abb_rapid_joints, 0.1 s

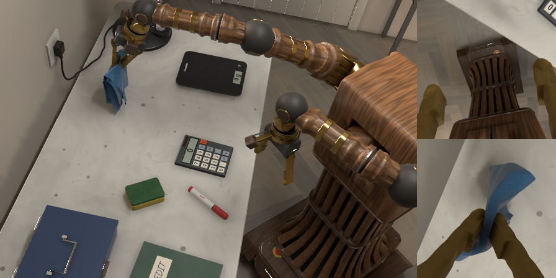R joints 123 12 -59 45 44 -68 73, 582 -588 909, 27 -25 -93, -81 46 -36, 3. L joints 120 1 86 74 119 95 -106, 426 -62 920, 0 0 -100, 0 -100 0, 100. Torso joints 165. Camera 1096 444 1965, -42 -48 -77, -82 56 10
T_ROB_R: MoveAbsJ [122.7,11.9,-59.1,44.5,44.4,-68.1,72.5], vmax, fine, tool0;
T_ROB_R: g_MoveTo 2.8;
T_ROB_L: MoveAbsJ [120.3,0.8,86.3,74.4,119.1,95.0,-106.2], vmax, fine, tool0;
T_ROB_L: g_MoveTo 100.0;
Set_torso [165.4];

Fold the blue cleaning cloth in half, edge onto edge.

T_ROB_R: MoveAbsJ [127.1,4.9,-57.4,61.7,45.6,-59.5,65.7], vmax, fine, tool0;
T_ROB_R: g_MoveTo 0.0;
T_ROB_L: MoveAbsJ [120.3,1.0,86.3,74.6,119.1,94.9,-106.1], vmax, fine, tool0;
